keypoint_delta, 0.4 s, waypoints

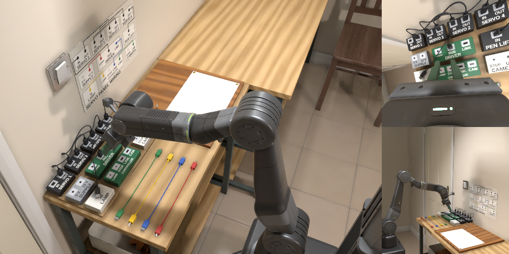R -252 934 789, -47 88 6, 52 23 82, 27. Base. Camera 1045, 0 72 69, 100 -1 0

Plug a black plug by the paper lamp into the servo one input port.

R466485505537507440557520417 B500500500
